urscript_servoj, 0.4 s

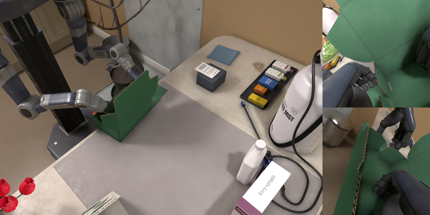R joints -11 28 -22 78 31 -71 -48, 486 74 769, 17 -2 -99, 23 97 2, 51, tips 15 12 125, 21 78 126, 4 78 125, -13 78 121, -27 80 109. L joints -5 -3 17 113 12 -62 -4, 471 240 804, 22 -11 -97, -97 -12 -21, 47, tips 15 -16 124, 21 -77 125, 4 -78 125, -12 -79 122, -28 -80 109. Torso joints 535. Base. Camera 1181 -283 1719, -47 44 -76, 73 68 -6
servoj([-0.1876, 0.4805, -0.3824, 1.3691, 0.5360, -1.2305, -0.8411]) # right
rq_move(121) # right
set_thumb([0.015, 0.012, 0.125]) # right
set_index([0.021, 0.078, 0.126]) # right
set_middle([0.004, 0.078, 0.125]) # right
set_ring([-0.013, 0.078, 0.121]) # right
set_little([-0.027, 0.080, 0.109]) # right
servoj([-0.0898, -0.0518, 0.3029, 1.9722, 0.2082, -1.0793, -0.0655]) # left
rq_move(131) # left
set_thumb([0.015, -0.016, 0.124]) # left
set_index([0.021, -0.077, 0.125]) # left
set_middle([0.004, -0.078, 0.125]) # left
set_ring([-0.012, -0.079, 0.122]) # left
set_little([-0.028, -0.080, 0.109]) # left
set_torso([0.535])
set_base([0.000, 0.000, 0.0000])

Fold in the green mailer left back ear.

servoj([-0.1867, 0.4685, -0.3829, 1.3497, 0.5379, -1.2149, -0.8507]) # right
rq_move(109) # right
set_thumb([0.020, 0.012, 0.125]) # right
set_index([0.022, 0.083, 0.126]) # right
set_middle([0.004, 0.078, 0.126]) # right
servoj([-0.2140, 0.0380, 0.1617, 1.8980, -0.1402, -1.0779, 0.1812]) # left
rq_move(130) # left
set_middle([0.004, -0.077, 0.125]) # left
set_base([0.000, 0.000, 0.0004])
